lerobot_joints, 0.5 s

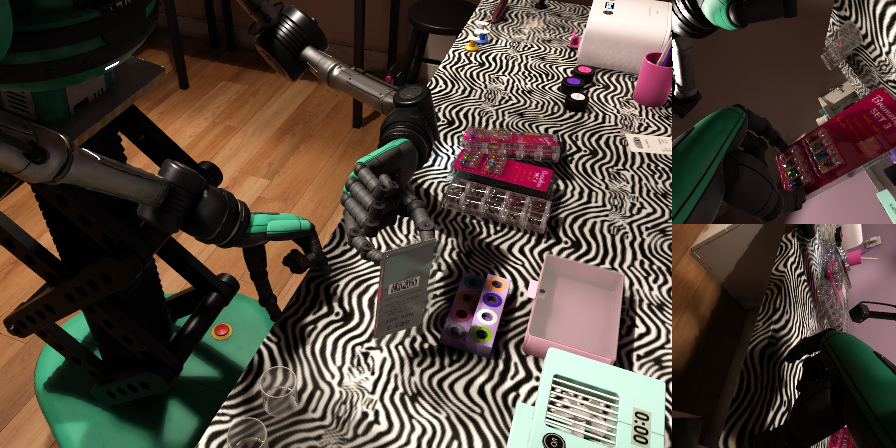R joints -64 140 29 130 -8 -37 69, 407 -101 23, 48 -14 -87, 29 96 0, 58, tips 15 -3 124, 15 96 125, 6 44 74, -10 40 66, -21 39 60. L joints 42 14 -42 82 110 -49 -162, 545 -133 172, 66 -75 -6, 75 66 -1, 27, tips 15 -19 125, 16 -75 125, 6 -45 63, -10 -43 56, -22 -42 51. Torso joints 230. Camera 658 -595 614, -28 70 -66, 93 37 0
{"right_j1.pos": -64.0, "right_j2.pos": 140.4, "right_j3.pos": 28.9, "right_j4.pos": 129.8, "right_j5.pos": -8.3, "right_j6.pos": -37.4, "right_j7.pos": 69.1, "right_grip.pos": 60, "right_thumb_x.pos": 15.2, "right_thumb_y.pos": -2.9, "right_thumb_z.pos": 124.3, "right_index_x.pos": 15.2, "right_index_y.pos": 96.5, "right_index_z.pos": 125.3, "right_middle_x.pos": 6.2, "right_middle_y.pos": 43.8, "right_middle_z.pos": 73.8, "right_ring_x.pos": -9.7, "right_ring_y.pos": 40.1, "right_ring_z.pos": 66.0, "right_little_x.pos": -21.1, "right_little_y.pos": 39.1, "right_little_z.pos": 59.7, "left_j1.pos": 41.9, "left_j2.pos": 14.0, "left_j3.pos": -42.2, "left_j4.pos": 82.0, "left_j5.pos": 110.0, "left_j6.pos": -48.7, "left_j7.pos": -162.4, "left_grip.pos": 28, "left_thumb_x.pos": 14.7, "left_thumb_y.pos": -18.6, "left_thumb_z.pos": 124.5, "left_index_x.pos": 15.6, "left_index_y.pos": -75.1, "left_index_z.pos": 125.4, "left_middle_x.pos": 6.2, "left_middle_y.pos": -45.2, "left_middle_z.pos": 62.6, "left_ring_x.pos": -9.9, "left_ring_y.pos": -43.5, "left_ring_z.pos": 55.7, "left_little_x.pos": -22.1, "left_little_y.pos": -42.2, "left_little_z.pos": 51.0, "t1.pos": 230.2}

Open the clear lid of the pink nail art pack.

{"right_j1.pos": -62.1, "right_j2.pos": 136.8, "right_j3.pos": 26.4, "right_j4.pos": 130.8, "right_j5.pos": -14.5, "right_j6.pos": -31.1, "right_j7.pos": 66.5, "right_grip.pos": 61, "right_thumb_x.pos": 15.3, "right_thumb_y.pos": -3.2, "right_thumb_z.pos": 124.3, "right_index_x.pos": 15.2, "right_index_y.pos": 96.2, "right_index_z.pos": 125.5, "right_middle_x.pos": 6.2, "right_middle_y.pos": 43.5, "right_middle_z.pos": 74.0, "right_ring_x.pos": -9.7, "right_ring_y.pos": 40.1, "right_ring_z.pos": 66.1, "right_little_x.pos": -20.8, "right_little_y.pos": 39.2, "right_little_z.pos": 59.1, "left_j1.pos": 50.6, "left_j2.pos": 21.1, "left_j3.pos": -54.2, "left_j4.pos": 90.2, "left_j5.pos": 93.7, "left_j6.pos": -37.3, "left_j7.pos": -125.4, "left_grip.pos": 12, "left_thumb_x.pos": 16.8, "left_thumb_y.pos": -42.6, "left_thumb_z.pos": 118.6, "left_index_x.pos": 17.9, "left_index_y.pos": -52.3, "left_index_z.pos": 119.5, "left_middle_x.pos": 6.2, "left_middle_y.pos": -45.4, "left_middle_z.pos": 63.3, "left_ring_x.pos": -10.0, "left_ring_y.pos": -43.2, "left_ring_z.pos": 55.8, "left_little_x.pos": -21.8, "left_little_y.pos": -42.2, "left_little_z.pos": 51.0, "t1.pos": 230.8}
